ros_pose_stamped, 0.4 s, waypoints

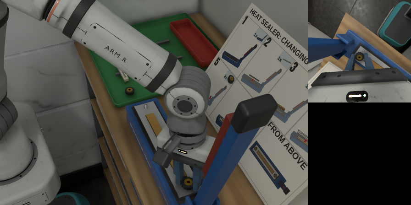R 398 -358 92, -2 -13 -99, -57 82 -10, 27. Base. Camera 157 -687 717, 32 63 -70, 89 -46 -1
pose: {position: {x: 0.3978, y: -0.3585, z: 0.0924}, orientation: {x: 0.295, y: -0.953, z: 0.062, w: 0.028}}
gripper: {position: 0.0269}
base: {forward: 0.0000, left: 0.0000, turn_left: 0.000}

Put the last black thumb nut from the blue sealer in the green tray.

pose: {position: {x: 0.3969, y: -0.3579, z: 0.0974}, orientation: {x: 0.435, y: -0.898, z: 0.060, w: 0.034}}
gripper: {position: 0.0217}
base: {forward: 0.0001, left: 0.0000, turn_left: 0.000}
